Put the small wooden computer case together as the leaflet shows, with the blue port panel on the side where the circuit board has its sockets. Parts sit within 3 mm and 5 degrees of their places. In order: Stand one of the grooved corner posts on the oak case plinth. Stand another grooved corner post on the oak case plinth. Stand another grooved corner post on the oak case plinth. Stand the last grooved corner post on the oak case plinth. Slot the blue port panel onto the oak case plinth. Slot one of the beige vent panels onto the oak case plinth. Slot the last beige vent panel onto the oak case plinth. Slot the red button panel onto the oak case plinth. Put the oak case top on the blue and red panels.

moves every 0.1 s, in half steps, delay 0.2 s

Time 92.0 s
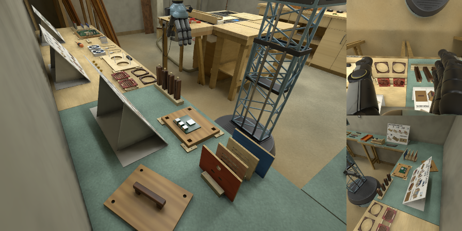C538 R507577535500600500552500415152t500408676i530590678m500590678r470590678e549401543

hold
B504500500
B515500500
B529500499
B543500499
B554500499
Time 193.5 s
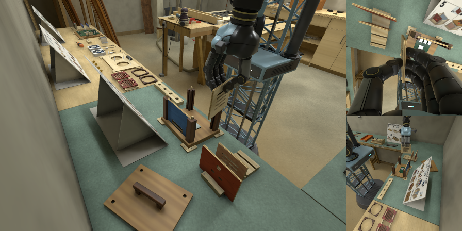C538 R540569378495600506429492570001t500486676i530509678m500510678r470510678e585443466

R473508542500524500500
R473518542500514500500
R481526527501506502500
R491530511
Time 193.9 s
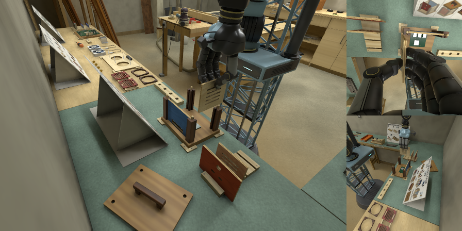C538 R535570387497600507444493583001t500486676i530509678m500510678r470510678e585442469

R498522501i500493497m500491496r500491496
R500508500500500500500
hold
hold
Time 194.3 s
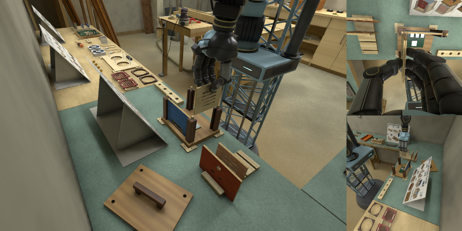C538 R533575389496600507446492584001t500486676i530510678m500510678r470510678e584442468

R501502502
R501506502498498501500
R501510502
R501512502
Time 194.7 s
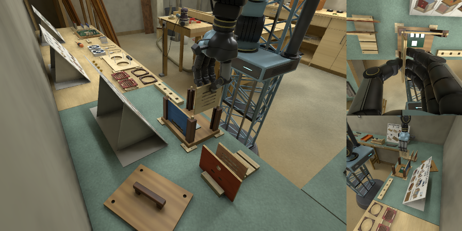C538 R533575389496600507446492584001t500486676i530510678m500510678r470510678e584442468

R500512500
R500512500
R500508500
R500506500
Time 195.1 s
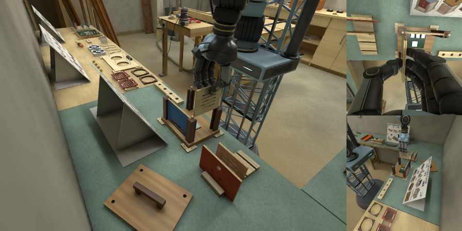C538 R533577389496600507445492583001t500486676i530510678m500510678r470510678e583442467

hold
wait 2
R498500501
hold
R498500501
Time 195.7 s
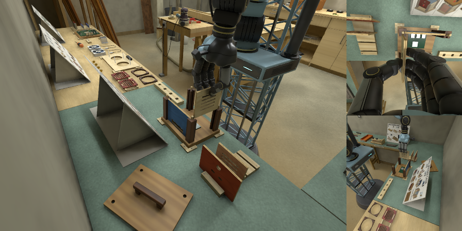C538 R533579389496600507445492583001t500486676i530510678m500510678r470510678e583443466

hold
R498502501
R498506501
R498506501
R500506500
hold
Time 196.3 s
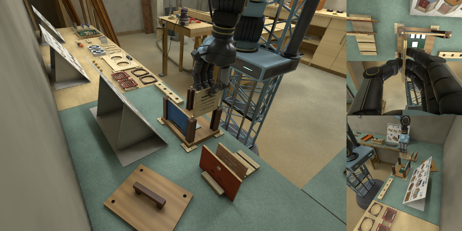C538 R533579389496600507445492583001t500486676i530510678m500510678r470510678e583443466

hold
hold
R500502500
R500508500
R501514502
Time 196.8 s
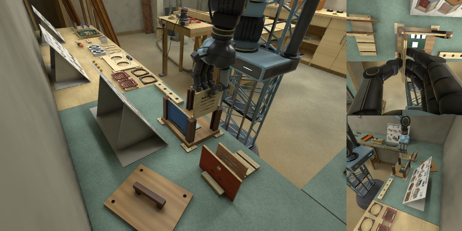C538 R533580389496600507445492583001t500486676i530510678m500510678r470510678e583443466

R501516502
R501518502
R503522500
R503526500
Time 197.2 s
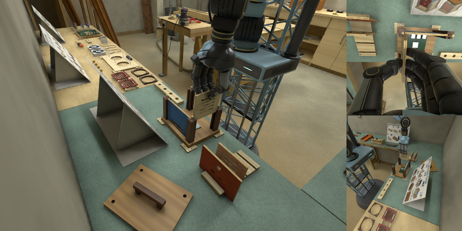C538 R533583389496600507445492583001t500486676i530510678m500510678r470510678e582444464

R501526502
R500528500
R500528500
R500528500
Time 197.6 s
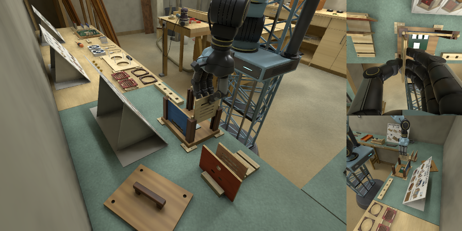C538 R533588389496600507445492583001t500486676i530510678m500510678r470510678e581445462

R498528501
R498530501
R500532500
R502532499
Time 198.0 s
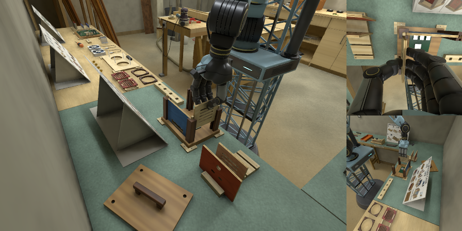C538 R533594389496600507445492583001t500486676i530510678m500510678r470510678e580447458

R501532502
R501532502
R500530500
R500524500
